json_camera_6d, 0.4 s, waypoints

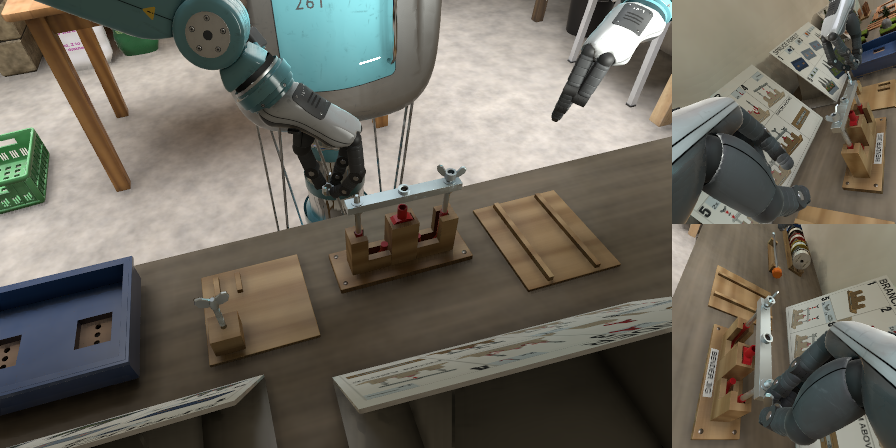R -5 -53 588, 5 69 72, 97 14 -21, 5, tips 15 31 124, 21 49 125, 4 53 125. L 298 -153 615, -30 73 62, 53 -41 74, 11, tips 15 -29 124, 15 -65 125, 6 -44 74. Base. Camera 565, -6 -69 -72
{"right": {"position": [-0.005, -0.053, 0.588], "rotation": [0.251, -0.709, 0.659, 0.967, 0.145, -0.212], "gripper": 0.005, "thumb": [0.015, 0.031, 0.124], "index": [0.021, 0.049, 0.125], "middle": [0.004, 0.053, 0.125]}, "left": {"position": [0.298, -0.153, 0.615], "rotation": [-0.792, -0.551, 0.262, 0.531, -0.410, 0.742], "gripper": 0.011, "thumb": [0.015, -0.029, 0.124], "index": [0.015, -0.065, 0.125], "middle": [0.006, -0.044, 0.074]}, "base": [0.000, 0.000, 0.000]}

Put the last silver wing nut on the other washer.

{"right": {"position": [0.027, -0.058, 0.586], "rotation": [-0.178, -0.705, 0.686, 0.982, -0.169, 0.080], "gripper": 0.000, "thumb": [0.016, 0.042, 0.121], "index": [0.020, 0.041, 0.122], "middle": [0.004, 0.049, 0.123]}, "left": {"position": [0.297, -0.152, 0.616], "rotation": [-0.792, -0.552, 0.262, 0.531, -0.410, 0.742], "gripper": 0.011, "thumb": [0.016, -0.029, 0.124], "index": [0.015, -0.065, 0.125], "middle": [0.006, -0.044, 0.074]}, "base": [0.000, 0.000, 0.000]}
